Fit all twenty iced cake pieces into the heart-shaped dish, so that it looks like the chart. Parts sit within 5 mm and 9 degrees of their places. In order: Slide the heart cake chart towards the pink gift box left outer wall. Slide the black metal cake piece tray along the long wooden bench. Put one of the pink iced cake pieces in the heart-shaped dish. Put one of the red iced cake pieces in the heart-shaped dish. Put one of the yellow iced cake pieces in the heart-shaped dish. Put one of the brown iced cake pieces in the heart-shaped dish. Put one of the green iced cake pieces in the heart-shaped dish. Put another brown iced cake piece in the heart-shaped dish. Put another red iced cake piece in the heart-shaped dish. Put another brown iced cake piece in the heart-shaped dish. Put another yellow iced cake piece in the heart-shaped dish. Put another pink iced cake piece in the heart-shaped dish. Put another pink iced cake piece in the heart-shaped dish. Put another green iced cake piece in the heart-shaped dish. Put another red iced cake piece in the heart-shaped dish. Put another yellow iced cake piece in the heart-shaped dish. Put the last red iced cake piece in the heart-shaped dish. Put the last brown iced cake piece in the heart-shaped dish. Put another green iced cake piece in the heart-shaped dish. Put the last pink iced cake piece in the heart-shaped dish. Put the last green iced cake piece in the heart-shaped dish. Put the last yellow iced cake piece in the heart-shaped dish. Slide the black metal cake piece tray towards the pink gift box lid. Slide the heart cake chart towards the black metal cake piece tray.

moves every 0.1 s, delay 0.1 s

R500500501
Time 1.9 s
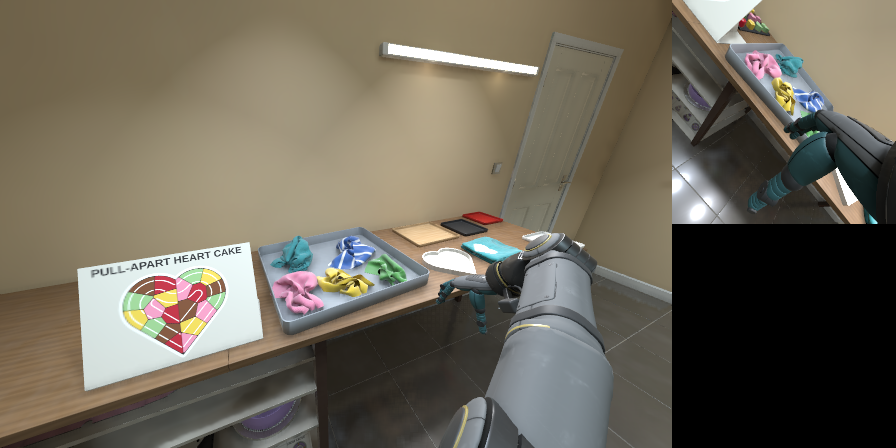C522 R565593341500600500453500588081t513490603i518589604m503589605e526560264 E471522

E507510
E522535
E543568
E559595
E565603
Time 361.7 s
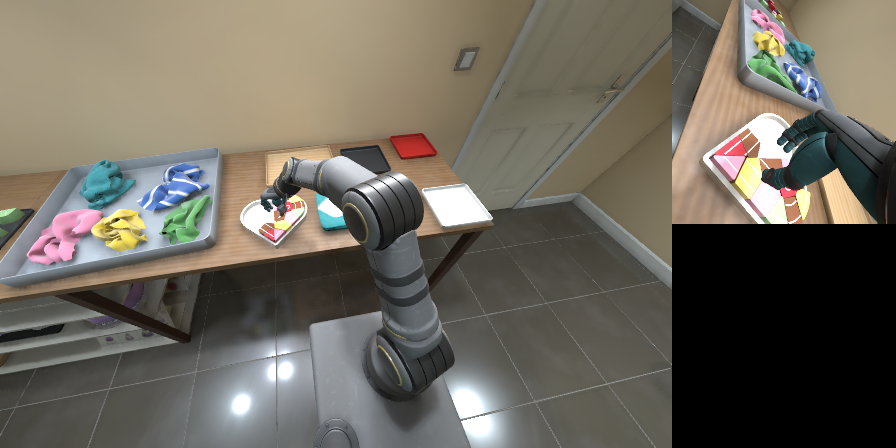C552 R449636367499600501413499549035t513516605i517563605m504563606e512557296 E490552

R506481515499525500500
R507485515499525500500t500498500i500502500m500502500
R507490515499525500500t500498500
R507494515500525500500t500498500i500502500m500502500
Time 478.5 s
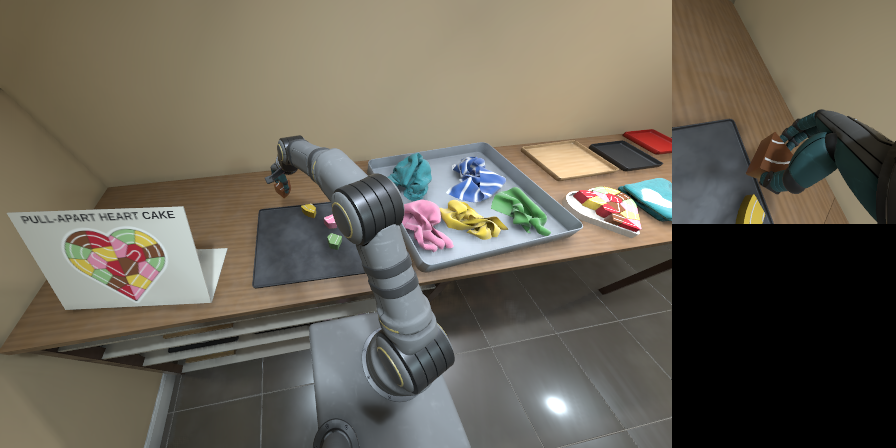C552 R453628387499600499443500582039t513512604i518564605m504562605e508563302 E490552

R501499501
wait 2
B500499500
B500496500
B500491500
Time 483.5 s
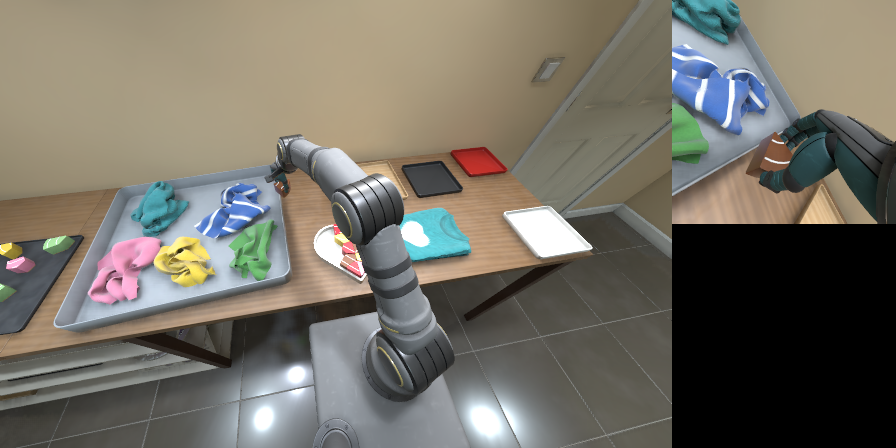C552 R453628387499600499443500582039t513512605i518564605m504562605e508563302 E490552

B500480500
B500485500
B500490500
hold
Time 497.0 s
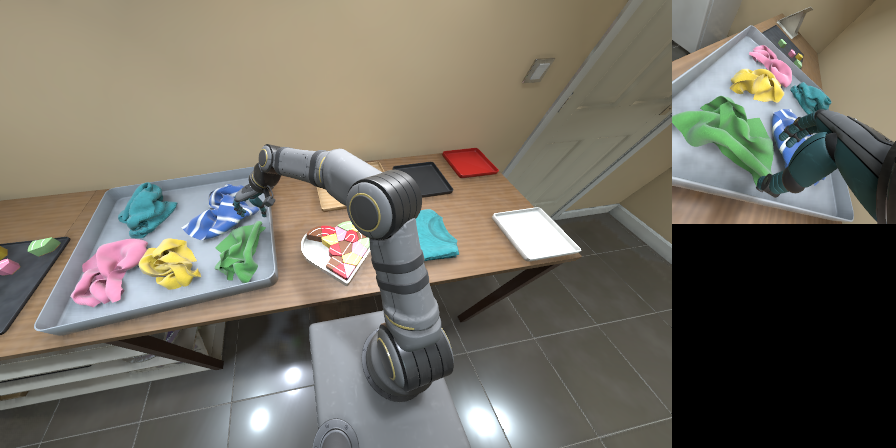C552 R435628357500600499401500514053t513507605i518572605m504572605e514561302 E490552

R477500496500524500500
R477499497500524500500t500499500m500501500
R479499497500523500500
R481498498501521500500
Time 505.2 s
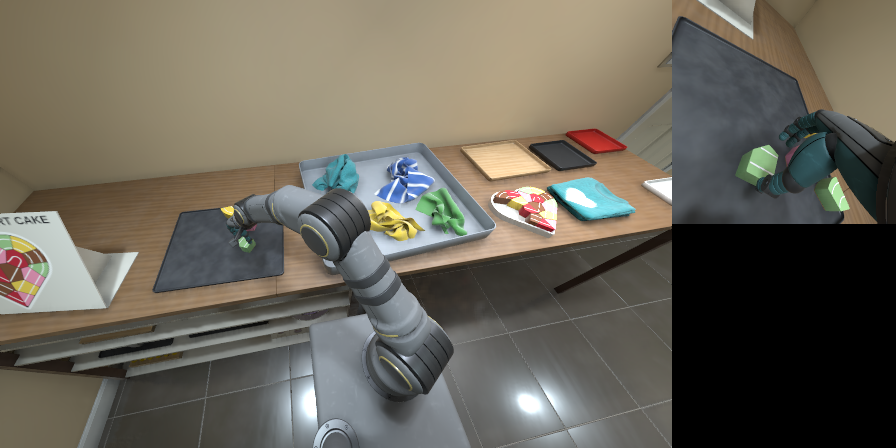C552 R420653353500600499418500558054t513506605i518573606m504573605e496567298 E490552

R501499501
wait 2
R501500500
R501502501
R501505501
R501508501
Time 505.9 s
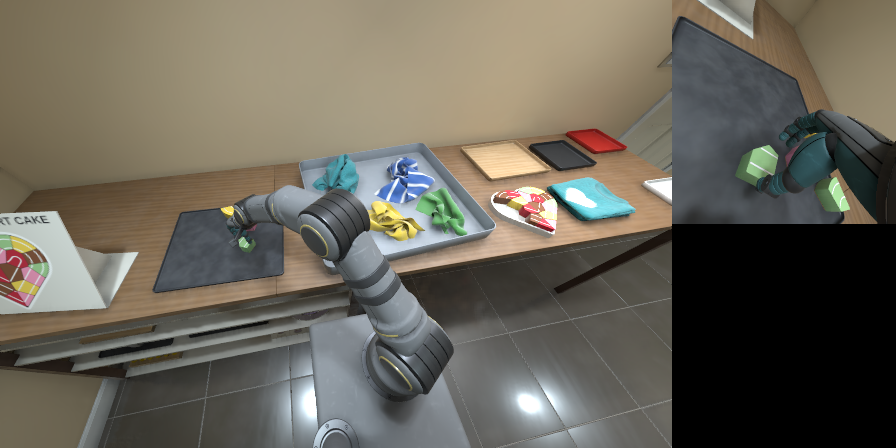C552 R420653353500600499418500558054t513506605i518573606m504573605e496567298 E490552

R501512501
R501514501501500500500
R502514501
R502513501
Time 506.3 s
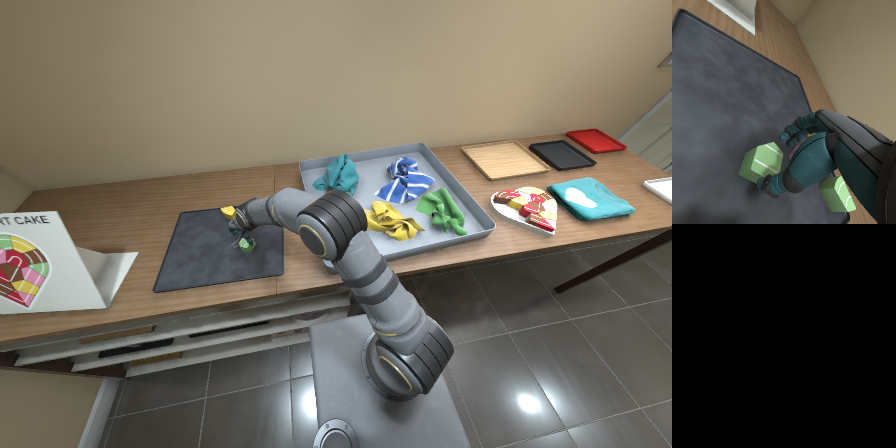C552 R420657353500600500418500558054t513506605i518573606m504573605e496569299 E490552

R501510501
R501507500
hold
hold
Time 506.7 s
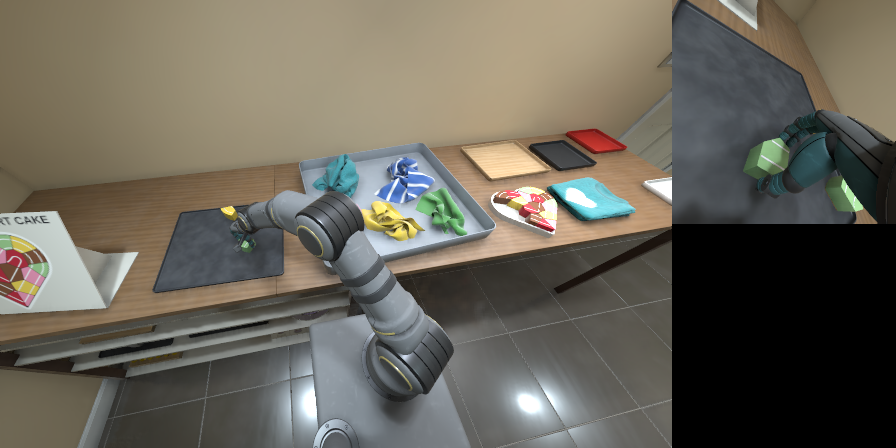C552 R420660354500600500418500558054t513506605i518573606m504573605e495570300 E490552

hold
hold
Rt500503500i500495500m500495500
hold
Rm500495500
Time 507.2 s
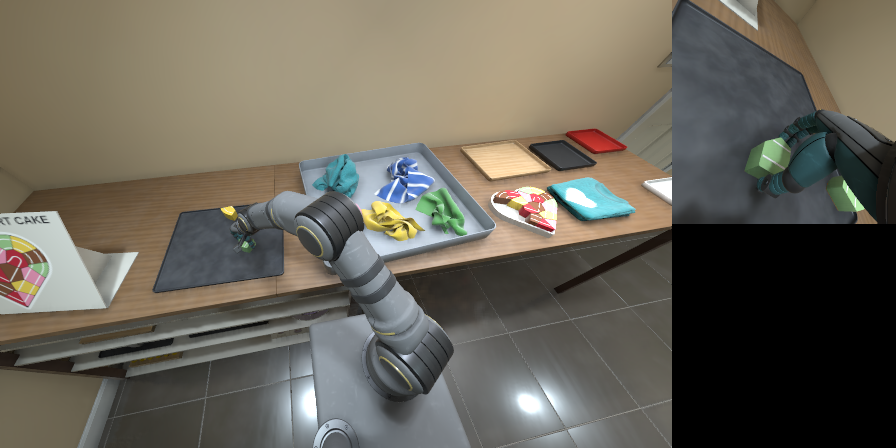C552 R420661353500600500418500558051t513507605i518570606m504571605e494571300 E490552

Rt500503500i500495500m500495500
Ri500495500m500495500
Rt500503500i500495500m500495500
Rt500499500i499500500m500495500
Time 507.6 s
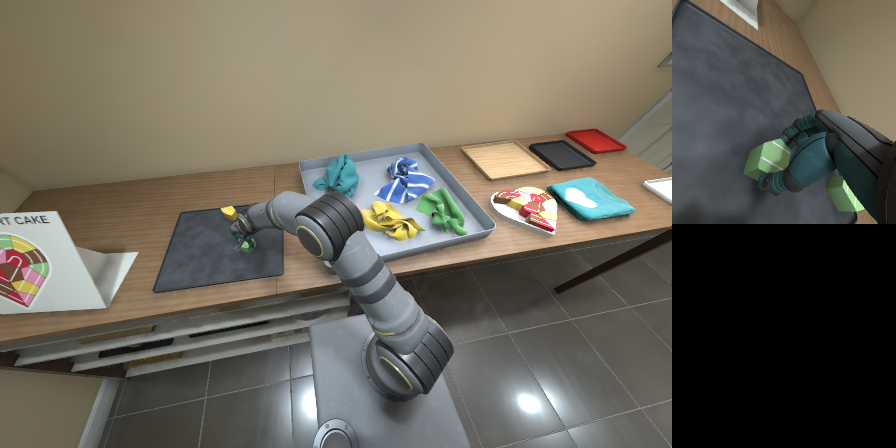C552 R420661353500600500418500558043t513509605i518565606m504565606e494571300 E490552

Ri499499500m500499500
Rt500505499i500496499m500499499
Rt500507499
hold
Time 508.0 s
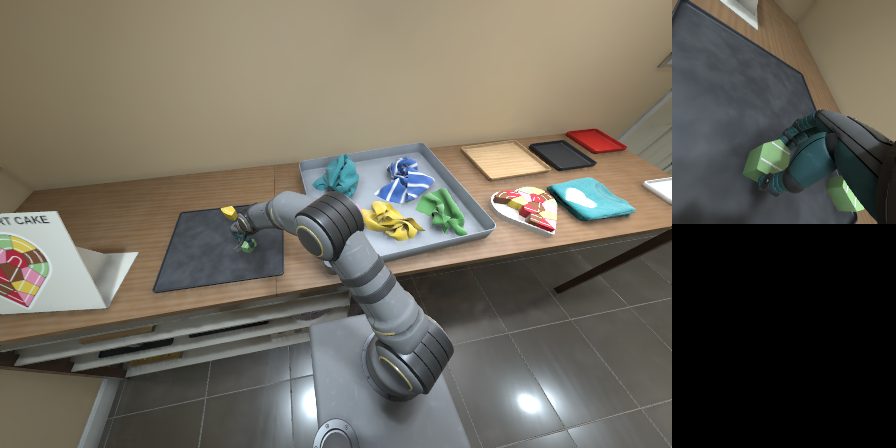C552 R420661353500600500418500558042t513509605i518564605m504563605e494571300 E490552

Ri500496500m500498500
hold
Ri499495500m500497500
hold
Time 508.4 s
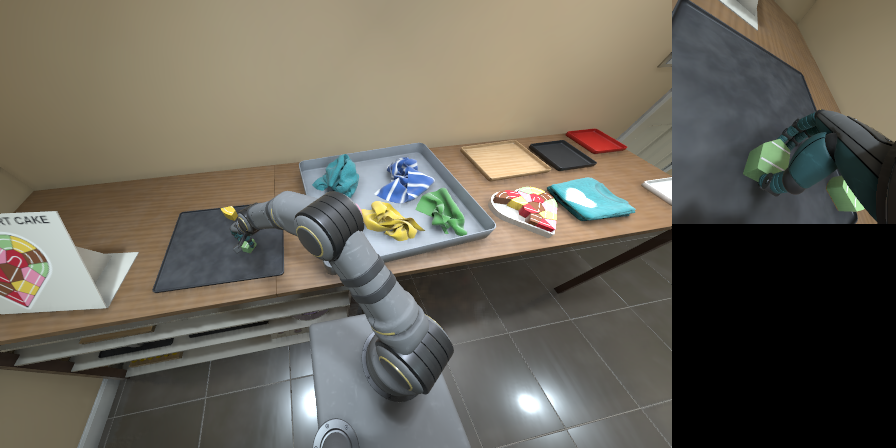C552 R420661353500600500418500558042t513509604i518564606m504563605e494571300 E490552

hold
R501495501
R501490501
R501480501
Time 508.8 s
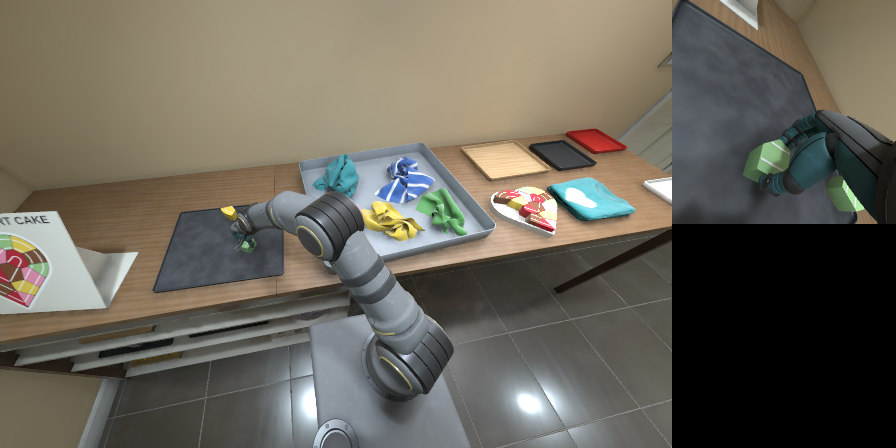C552 R420660354500600500418500558042t513509604i517563606m504563606e494571300 E490552

R502471501
R502460500
R502453500
R501449500
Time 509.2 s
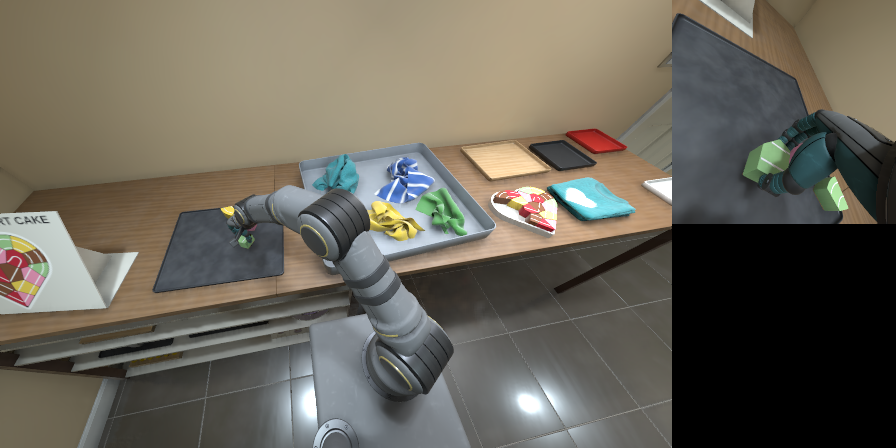C552 R420652354500600500418500558042t513509604i517563606m504563606e496567298 E490552

R501448500
R501450500
R501455499
R501465500
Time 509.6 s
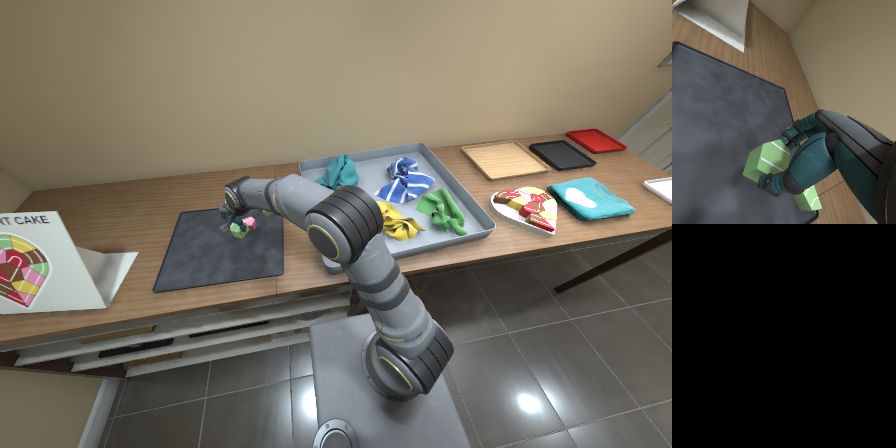C552 R420636354500600500418500558042t513509604i517563606m504563606e500562294 E490552

R501475500
hold
hold
R501497500
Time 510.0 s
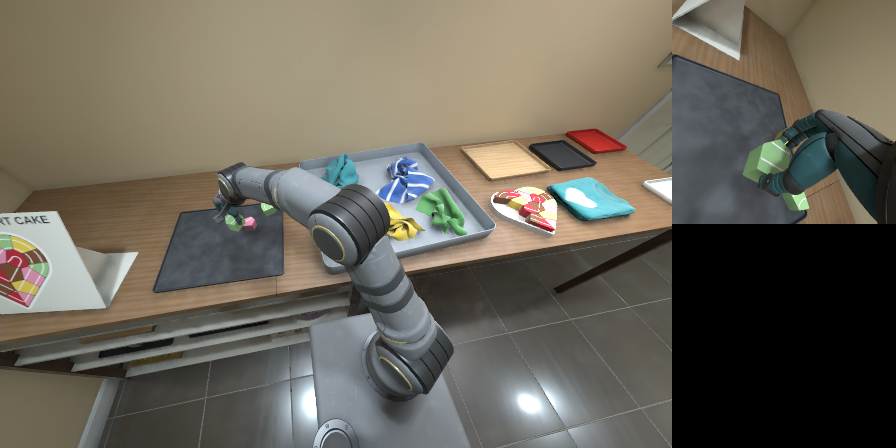C552 R420629353500600500418500558042t513509604i517563606m504563606e501560292 E490552

hold
hold
hold
hold
B499493500
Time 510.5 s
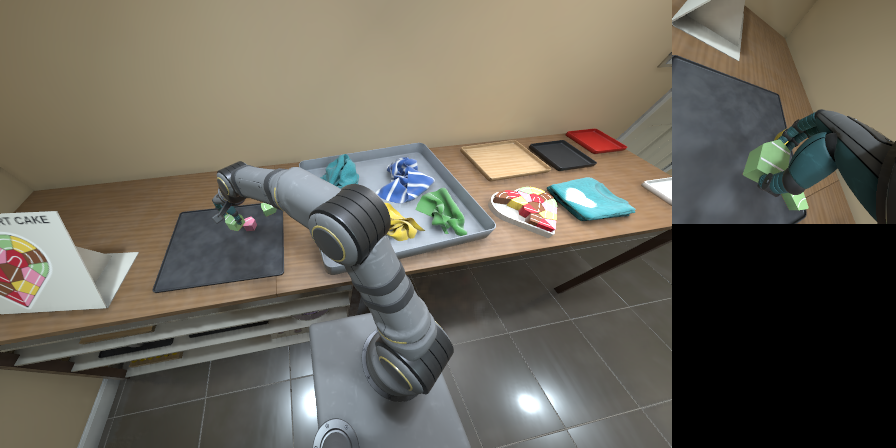C552 R420628353500600500418500558042t513509604i517563606m504563606e501560292 E490552

B498481500
B497467500
B497454501
B496444501
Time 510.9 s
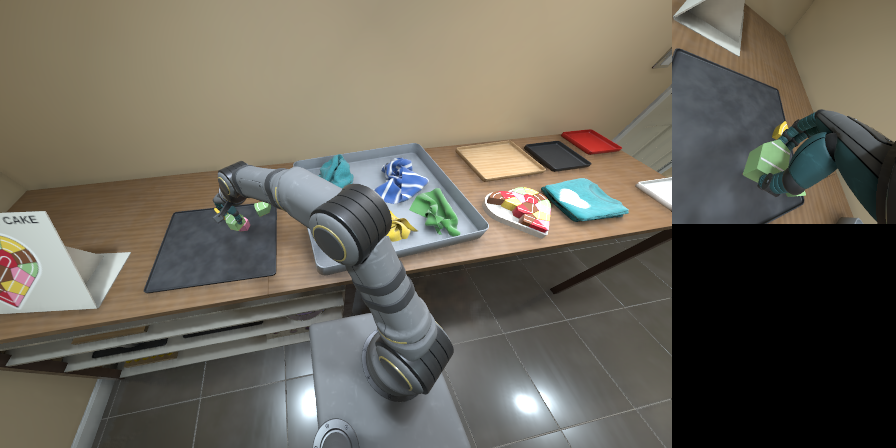C552 R421628354500600500418500558042t513509604i517563606m504563606e500560292 E490552

B495438501
B494435500
B494435500
B495438501
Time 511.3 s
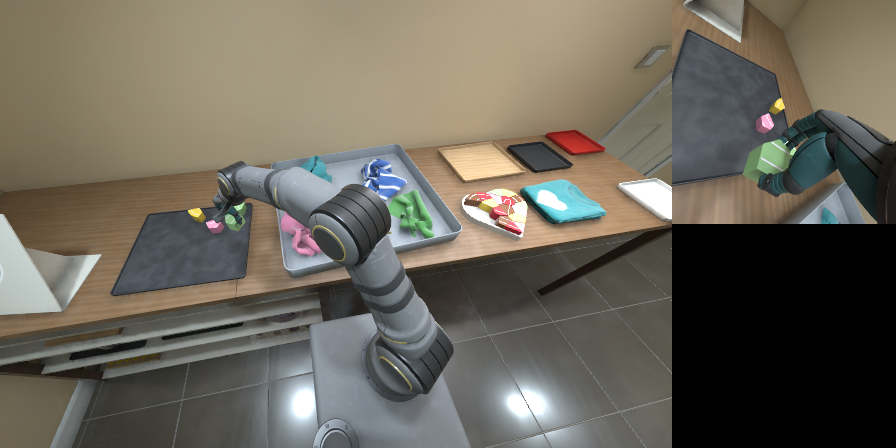C552 R420628353500600500418500558042t513509604i517563606m504563606e498560292 E490552

B495446501
B496456501
B497468500
B499481500
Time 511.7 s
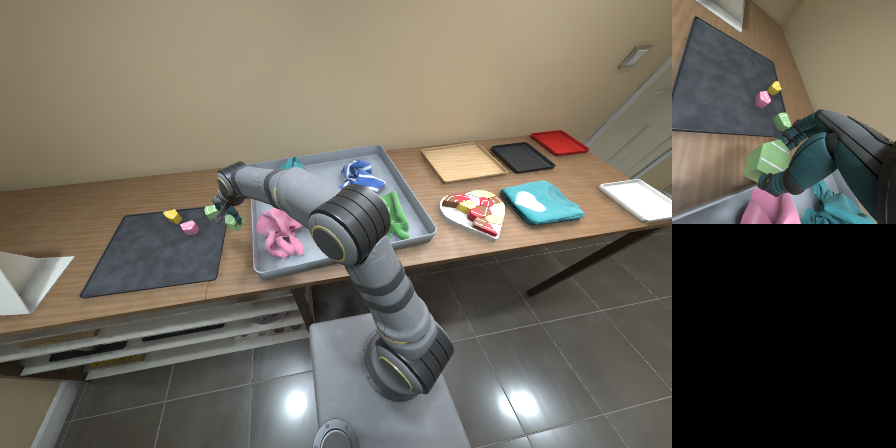C552 R420628353500600500418500558042t513509604i517563606m504563606e499560292 E490552

hold
hold
hold
hold
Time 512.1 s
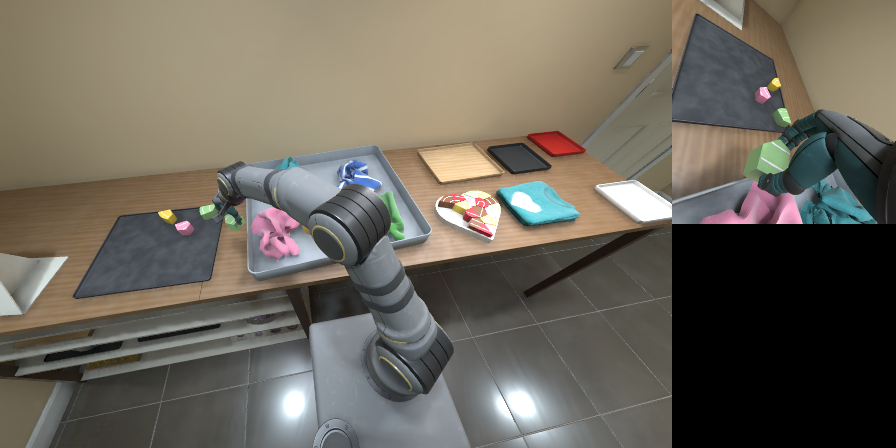C552 R420628353500600500418500558042t513509604i517563606m504563606e502560292 E490552

hold
R506499501500501500500
R513500502500503500500
R526500504500507500500
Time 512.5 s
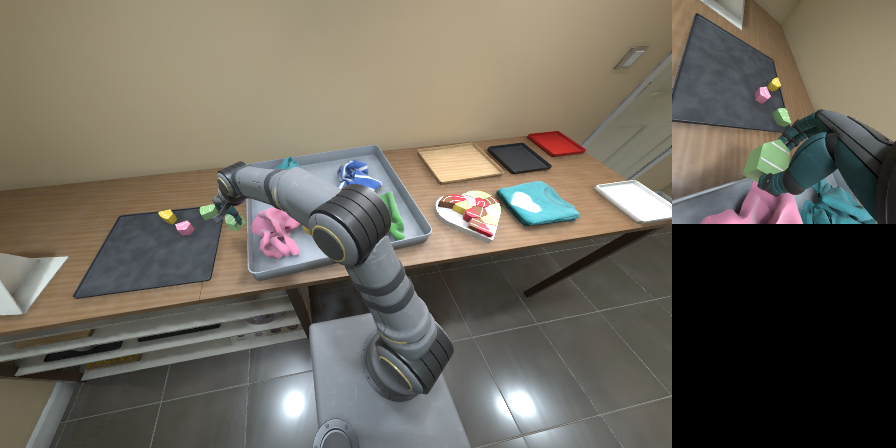C552 R421628353500600500418500558042t513509604i517563606m504563606e502560292 E490552

R539500505500510500500
R552500507500513500500
R562500508500515500500
R567500509499517500500
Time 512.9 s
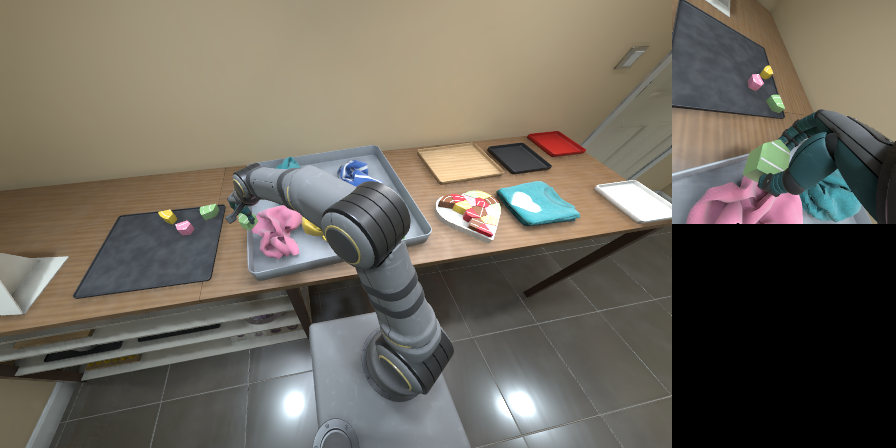C552 R432629355500600501425499566042t513509604i517563606m504563606e506556289 E490552

R569500510499518500500
R570501510499518500500
R570501510500518500500
R570501509500518500500
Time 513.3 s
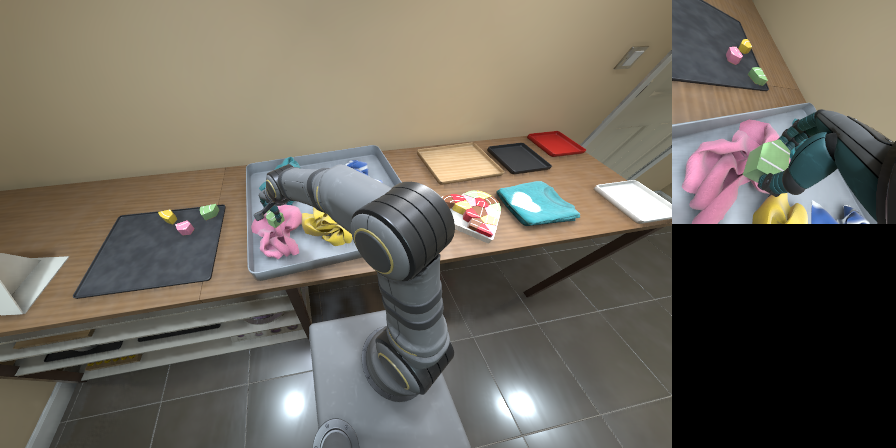C552 R453629357499600500438500579042t513509604i517563606m504563606e515551283 E490552

R570500509500518499500
R570500509499518499500
R570500509499518499500
R570501510499518500500
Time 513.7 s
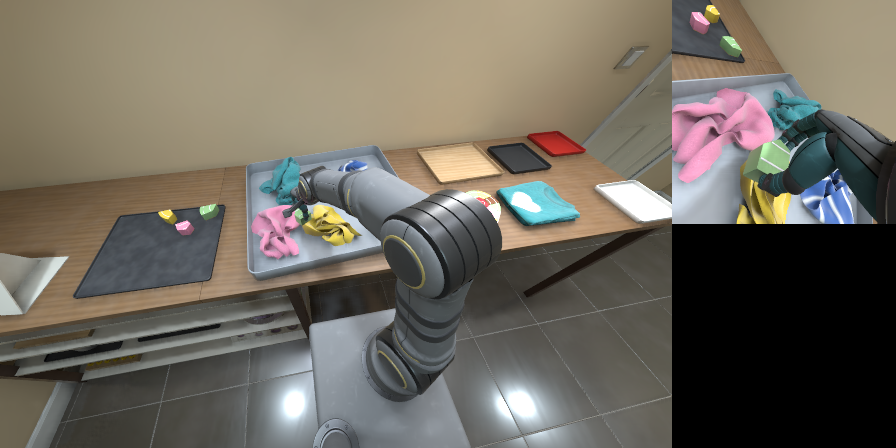C552 R474629360499600500454500589042t513509604i517563606m504563606e522548277 E490552

R570501510500518500500
R571502510500518500500
R571502509500518499500
R570502509499518499500
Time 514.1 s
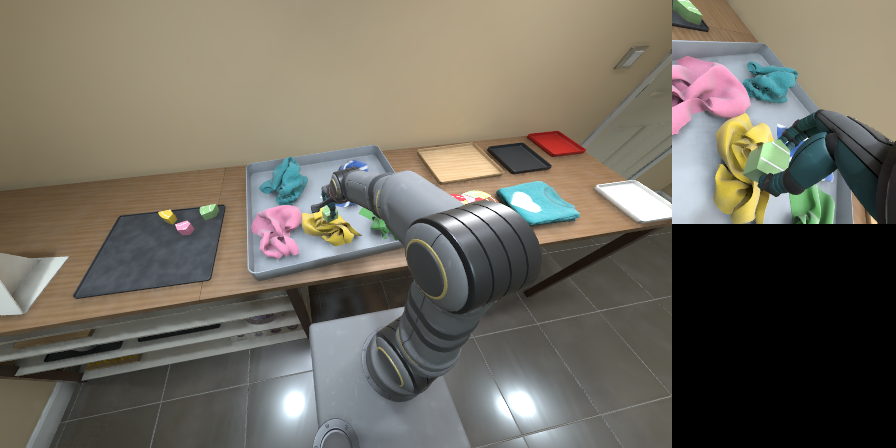C552 R495629362499600500472500596042t513509604i517563606m504563606e527547273 E490552

R570502510499518499500
R570502510500518500500
R571502510500518500500
R571501510500517500500
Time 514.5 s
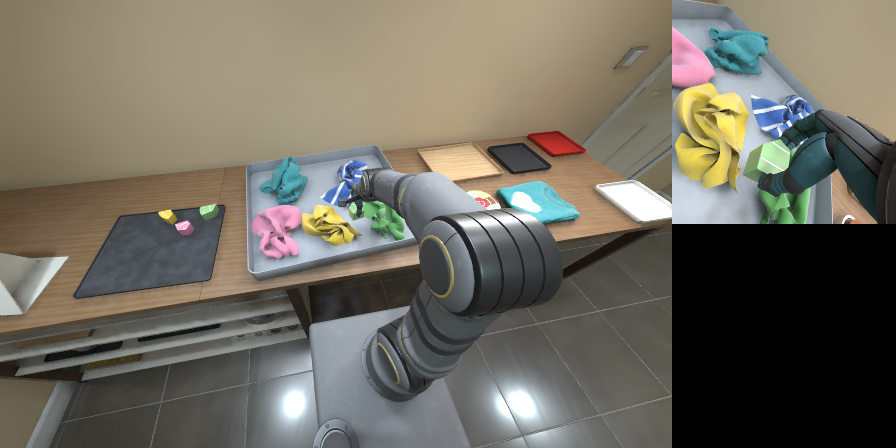C552 R516630365499600500491500600042t513509604i517563606m504563606e529546271 E490552

R570501509500517499500
R570501510500518499500
R570501510500518499500
R571501510500518500500
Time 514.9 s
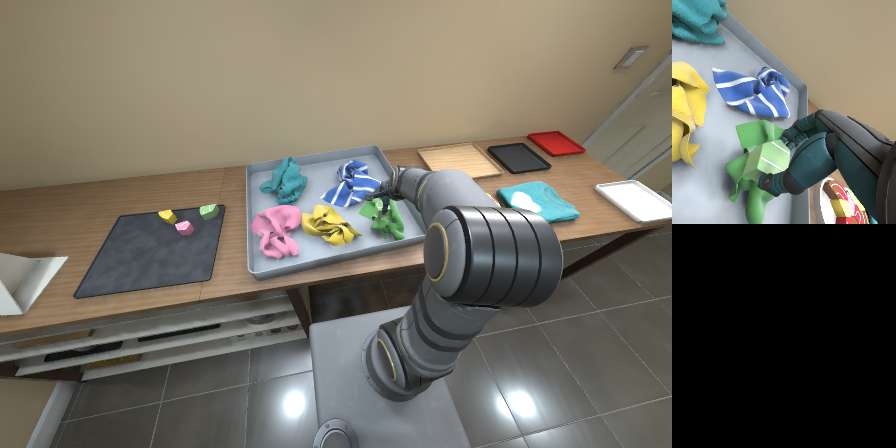C552 R538631368499600500509500600041t513509604i517563606m504563606e531546272 E490552

R571500509500518500500
R570500509500518500500
R570500509500518499500
R569501509500518499500
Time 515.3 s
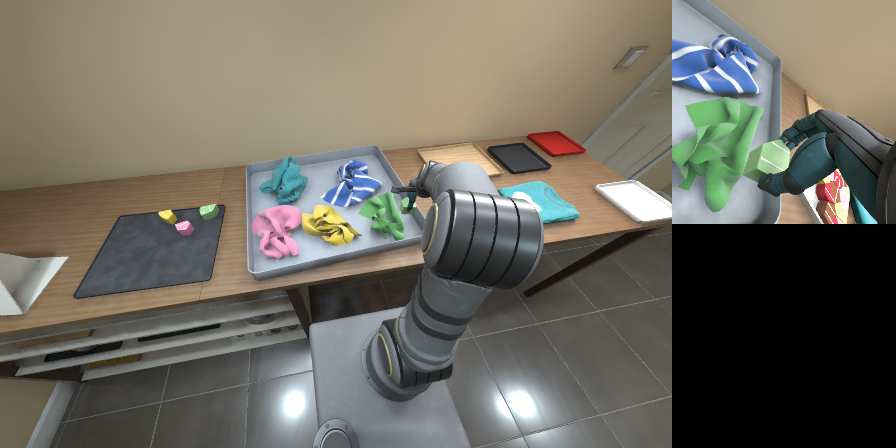C552 R559631370499600500528501596041t513509604i517563606m504563606e531548278 E490552

R570502509500518499500
R570502509500518500500
R570501509500518500500
R570501509500518500500
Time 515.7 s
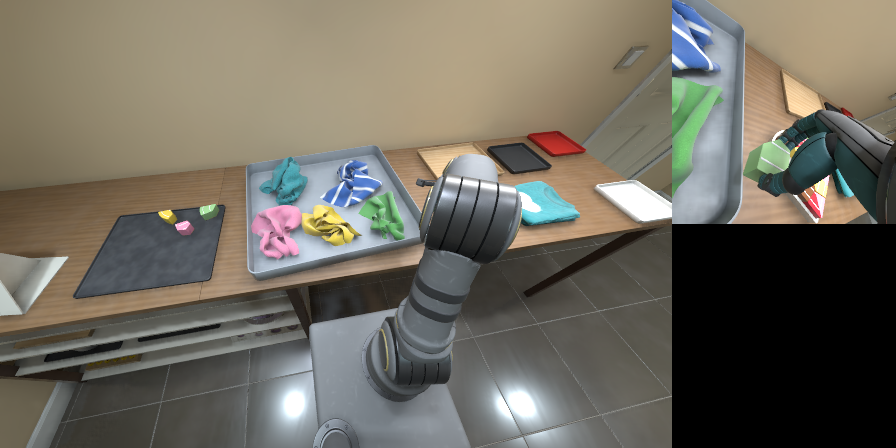C552 R580631373499600499546501589041t513509604i517563606m504563606e534550287 E490552

R570500509501518499500
R569501509501518499500
R567504508501517499500
R559517507501515499500
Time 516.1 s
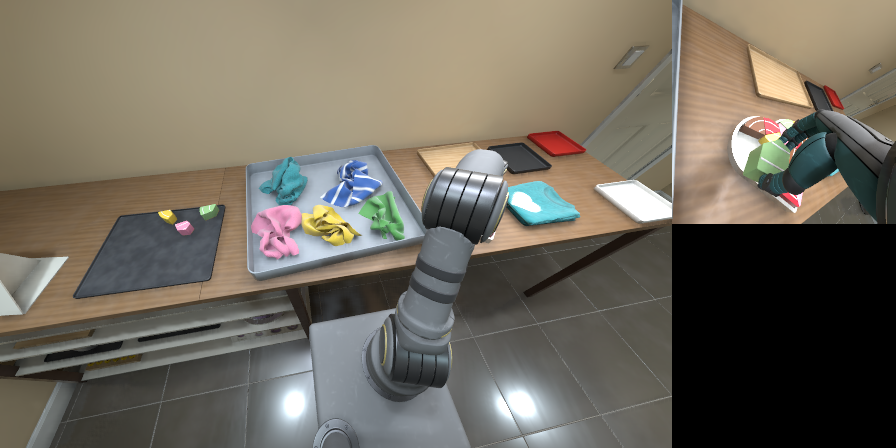C552 R602631375499600500562501579041t513509604i517563606m504563605e539556297 E490552

R549532505501513499500
R532545504502509499500
R518549502
R507542501502502499500
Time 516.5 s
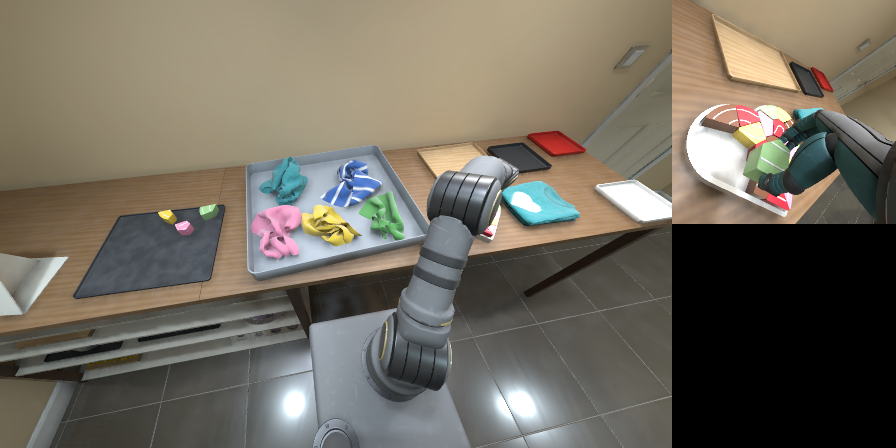C552 R616641376499600501572500570041t513509604i517563606m504563605e546564306 E490552

R502531500
R500518500
R499508500501500500500
hold
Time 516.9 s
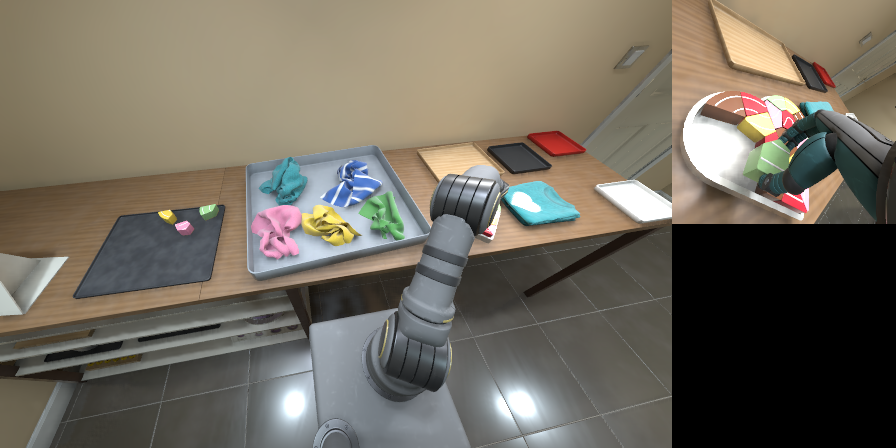C552 R617650377500600502572498569041t513509604i517563606m504563605e549568308 E490552

hold
R500500500
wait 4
R499500500
hold
hold
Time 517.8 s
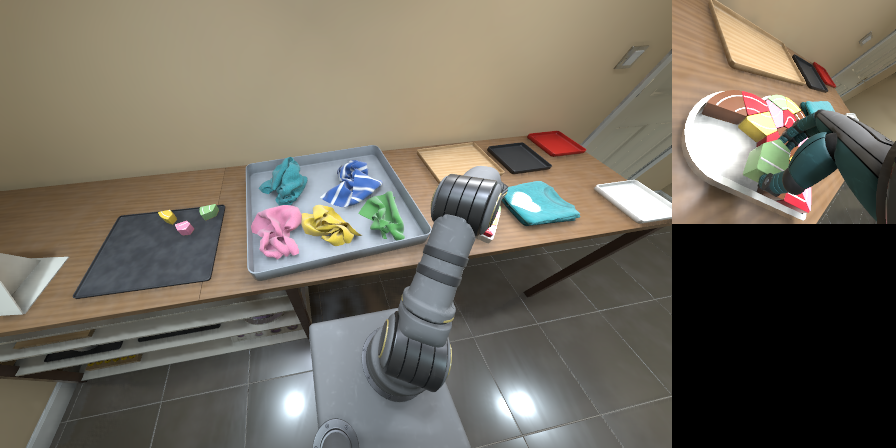C552 R617651376500600503572498569041t513509604i517563606m504563605e549568308 E490552

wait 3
R500500500
R500502500
R500503500500499499500
R500505499
R500505500
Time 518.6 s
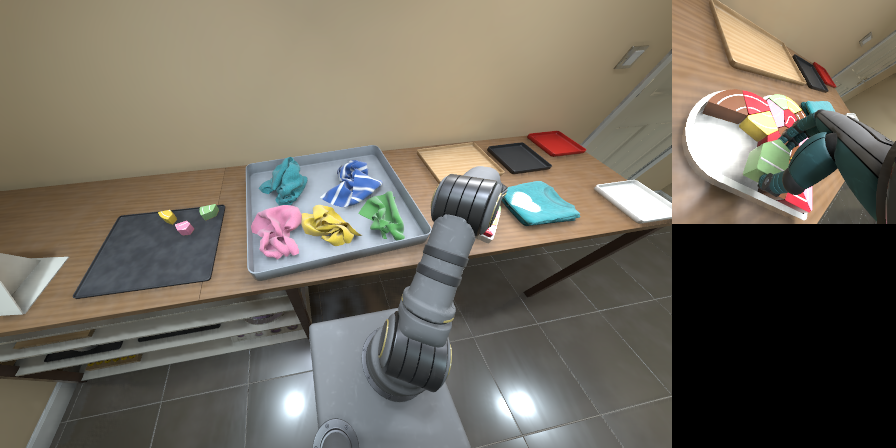C552 R617651376500600503572498569041t513509604i517563606m504563605e549568308 E490552

R500506500
R500506501
R500506500
R500507500
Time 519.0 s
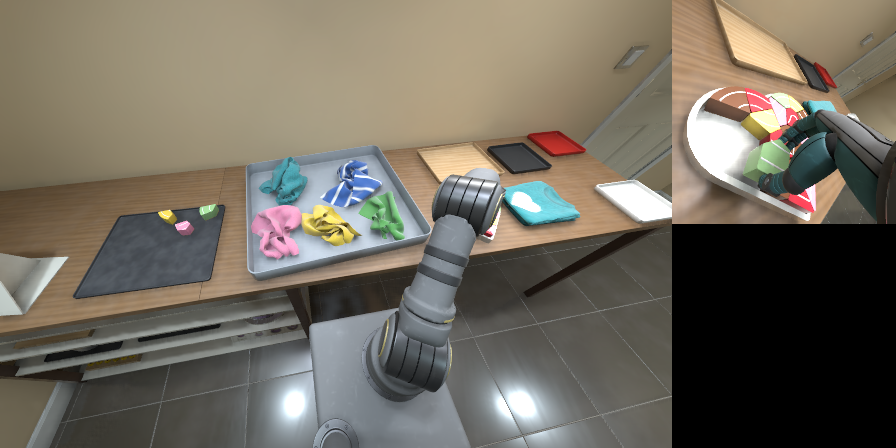C552 R617653376501600503572498569041t513509604i517563606m504563605e550569308 E490552

R500507500
R500507500
R501506500
R501504499
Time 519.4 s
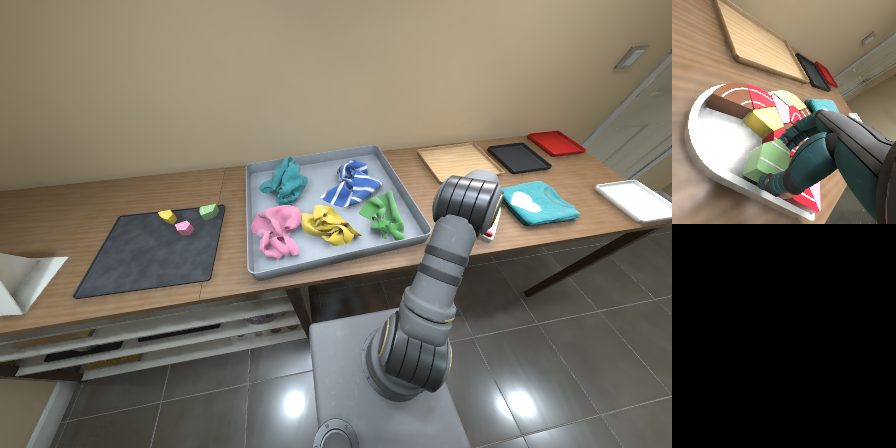C552 R617656376501600503572498570041t513509604i517563606m504563605e551569309 E490552

R502503499
hold
R501501499
hold
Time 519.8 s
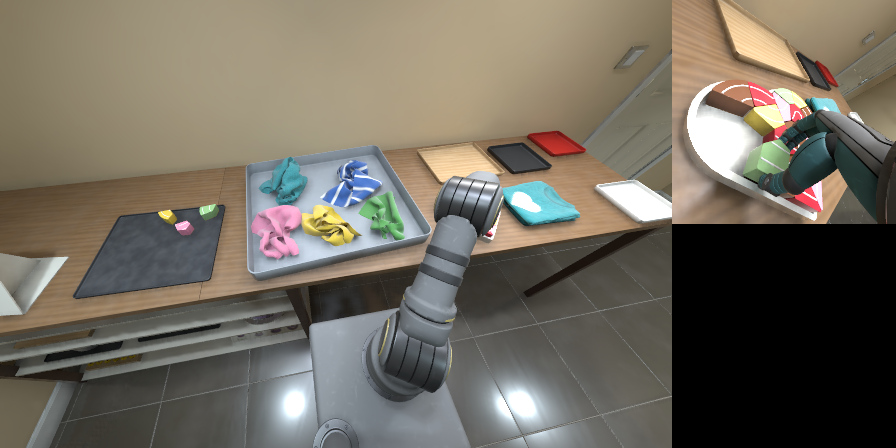C552 R618657376501600503572498570041t513509604i517563606m504563605e552570309 E490552

hold
hold
R500499499
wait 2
R500500499t500505500i500497499
Rt500502500i500499500m500499500
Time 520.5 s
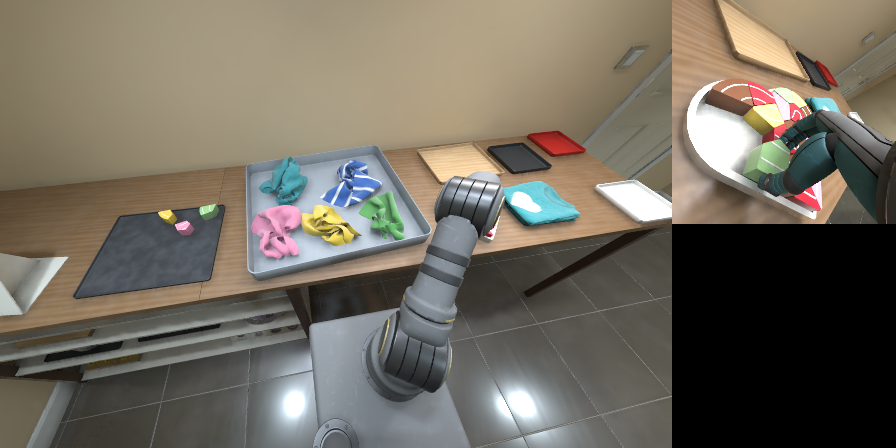C552 R618657376501600503572498570041t513509604i517563606m504563605e552570309 E490552

Rt500499500i500501500m500501500
Rt500499500i500501500m500502500
Rt500498500i500502500m500502500
Rt500497500i500503500m500503500
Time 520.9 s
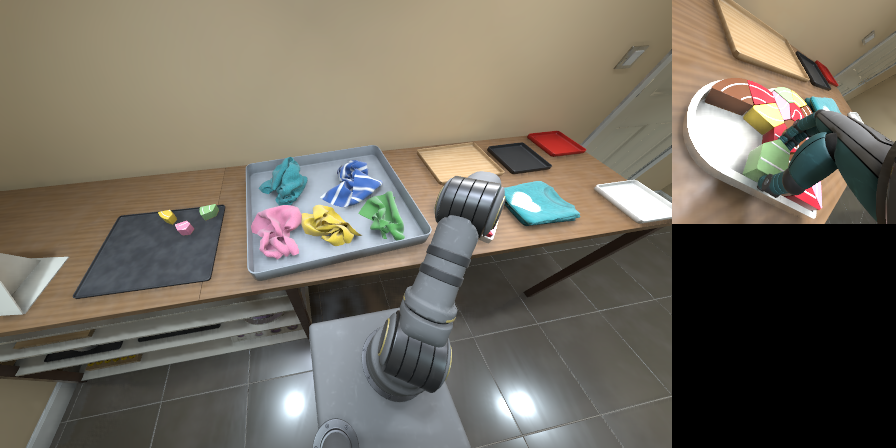C552 R618657375501600503572498570044t513508604i517564606m504564606e552570309 E490552

Ri500503500m500503500
Rt500501500i500504500m500505500
Rt500503500
hold
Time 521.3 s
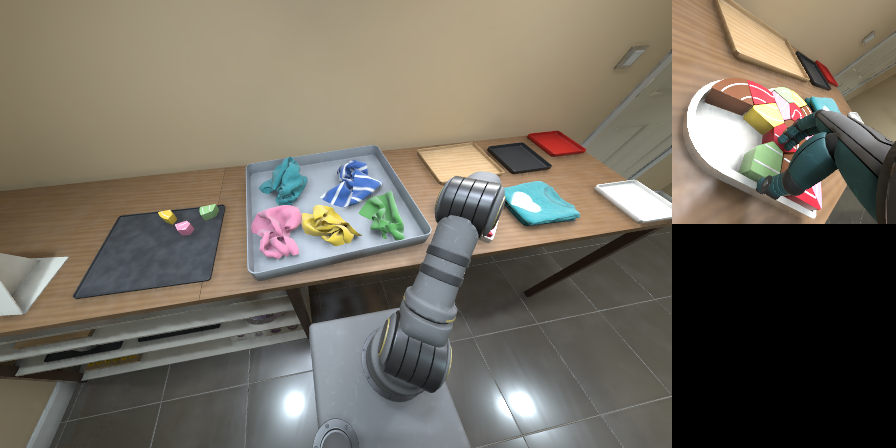C552 R618657375501600503572498570050t512506604i517568606m503567606e552570309 E490552

Rt500502500
hold
Rt500501500
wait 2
R500494500
R499488500
R496476500e488490496
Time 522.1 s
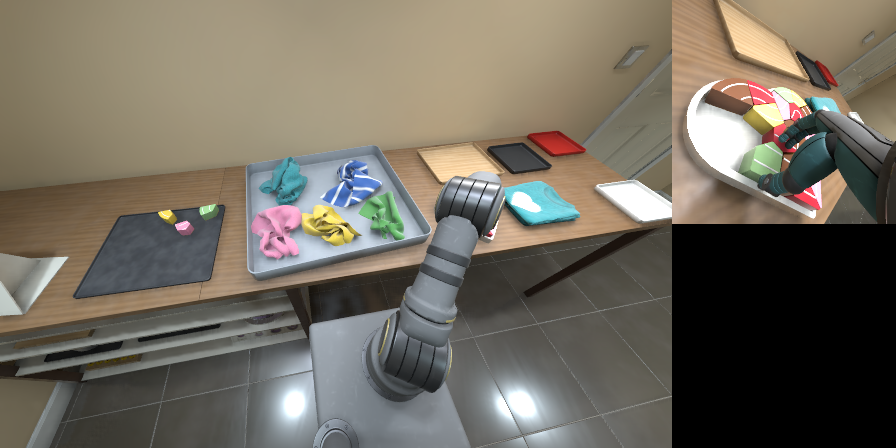C552 R618656375501600503572498570048t513509604i517570606m503570606e552569309 E490552

R489467501500498500500e483485492
R472467501500494500500e478479487
R455471501500491500500
R442478500500488500500
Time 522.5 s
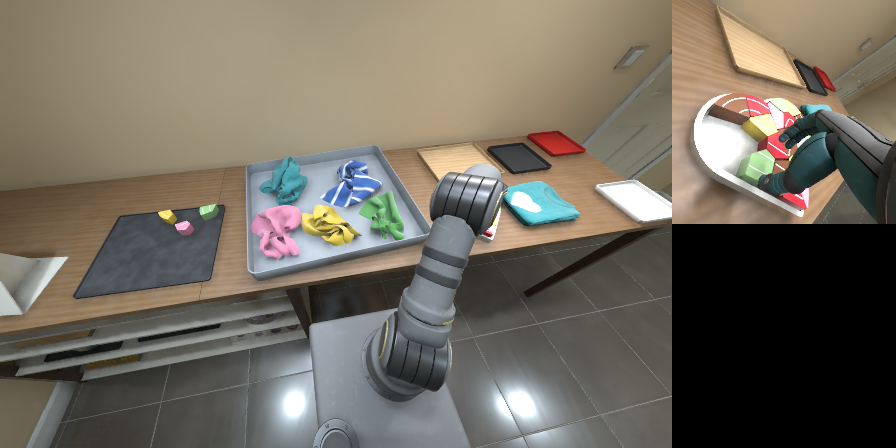C552 R613647376501600503570497572048t513509604i517570606m503570606e548566307 E490552

R435482500499487501500
R432484500499486501500
R431485501499486501500
R431485501499486500500
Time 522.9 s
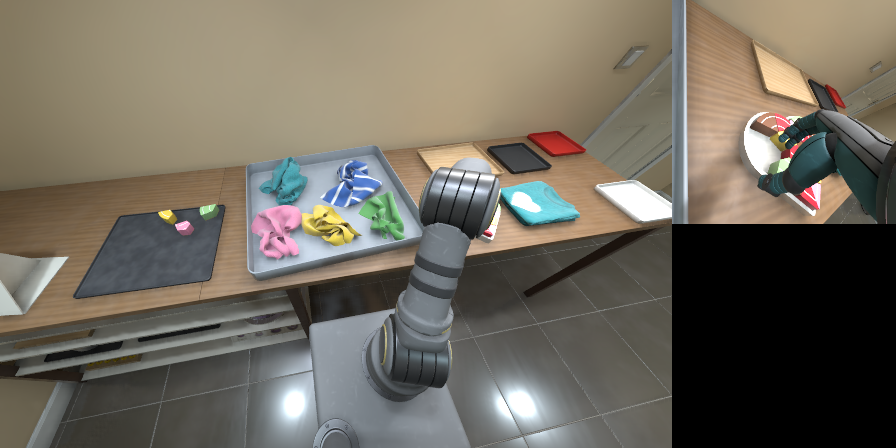C552 R594642376500600503559498580048t513509604i517570606m503570606e539558300 E490552

R432485502499486500500
R432485501499486500500
R432485501499486501500
R432485501499486501500
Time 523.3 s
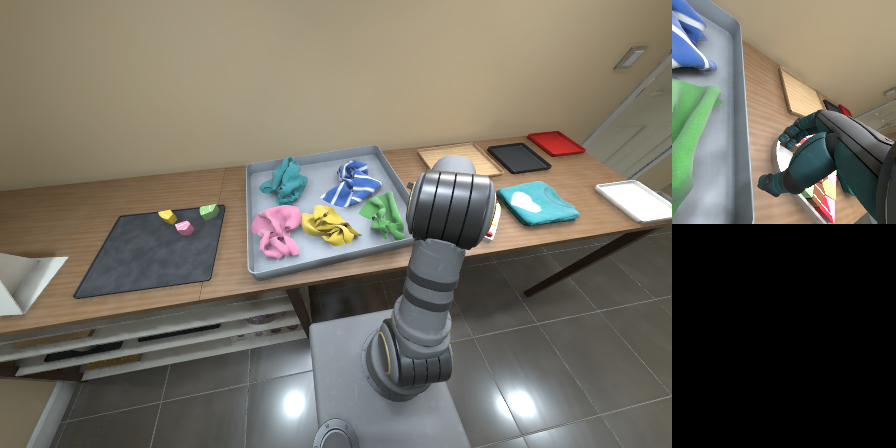C552 R573637377501600502547498588048t513509604i517570606m503570606e531553292 E490552

R432485501499486501500
R432486501499486500500
R432486501499486500500
R432486500499486500500
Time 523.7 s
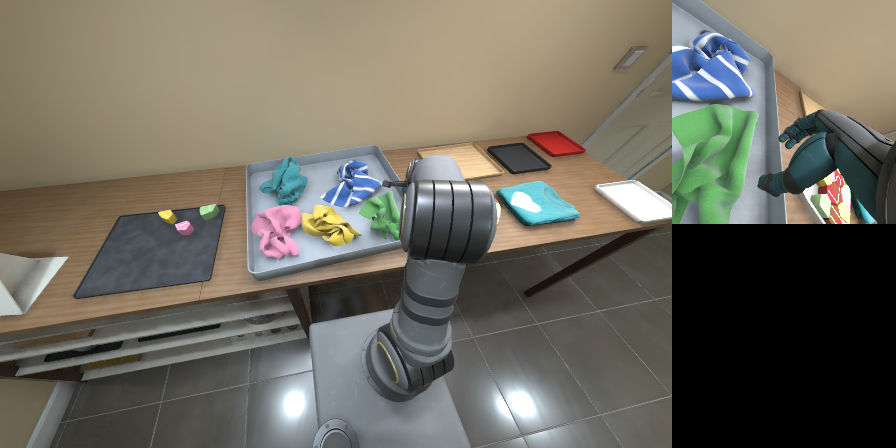C552 R552633377500600502533499594048t513509604i517570606m503570606e527550285 E490552

R432487501499486501500
R431489501499486501500
R431492501499486501500
R431496501500485500500
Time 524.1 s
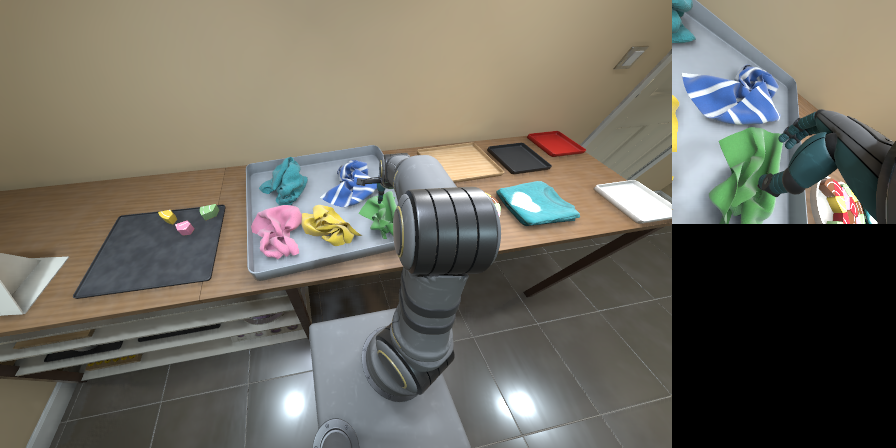C552 R531629378500600501519500598048t513509604i517570606m503570606e524549281 E490552

R431499501500485500500
R431500501500485500500
R431500501500486500500
R431500500500486500500
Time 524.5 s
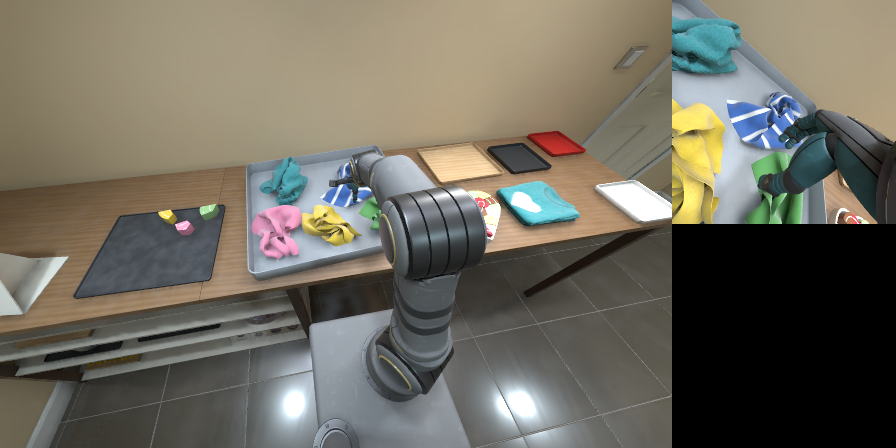C552 R510628378500600500503500600048t513509604i517570606m503570606e521549281 E490552

R431500500500486500500
R431500500500486501500
R431500501500486501500
R431499501500485501500
